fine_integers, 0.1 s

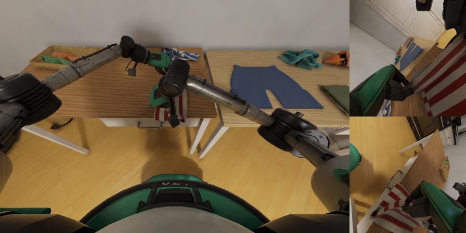R 415 31 917, 38 -32 -87, 12 95 -30, 0, tips 15 38 126, 16 52 126, 7 45 63, -10 43 56, -22 42 51. L 604 25 919, 23 -32 -92, 7 95 -31, 0, tips 17 -38 126, 17 -54 126, 6 -45 63, -10 -43 56, -22 -42 51. Base. Head 0 52. Camera 117 0 1306, 53 0 -85, 0 -100 0
41541,3137,91731,796,26925,-4466,0,1475,3778,12558,1642,5226,12581,653,4498,6274,-993,4270,5594,-2167,4170,5078,60401,2459,91928,469,28584,-4723,0,1652,-3833,12552,1659,-5386,12630,612,-4473,6288,-1025,-4324,5589,-2190,-4166,5090,0,0,0,-11,9062

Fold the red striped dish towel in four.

41460,4316,90548,986,26700,-5357,6,1675,6050,11682,2023,3200,11756,655,4499,6264,-1006,4296,5581,-2109,4147,5093,60412,3769,90581,581,28412,-5744,0,1659,-6061,11701,2018,-3172,11722,613,-4453,6308,-1073,-4365,5537,-2143,-4149,5111,-2,-2,1,4,9052
